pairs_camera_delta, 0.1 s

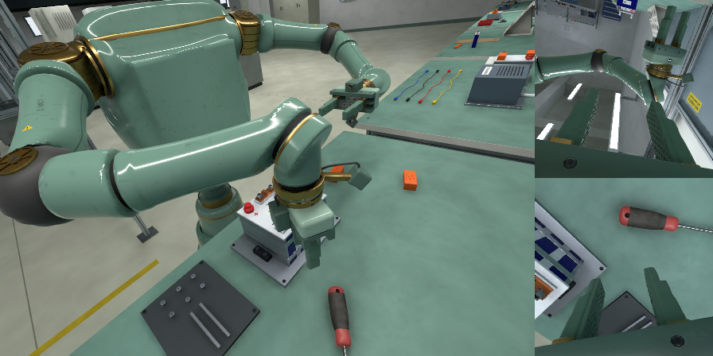R 65 120 404, 16 81 56, 31 50 -81, 43. L 156 -153 554, -66 51 -55, 73 29 -62, 51. Base. Camera 504, -15 -81 -57

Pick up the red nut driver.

R: position x=+5 y=+11 z=-5 rotation rx=-2.2 ry=-6.5 rz=-5.9 grip=-2 | L: position x=+0 y=+0 z=+0
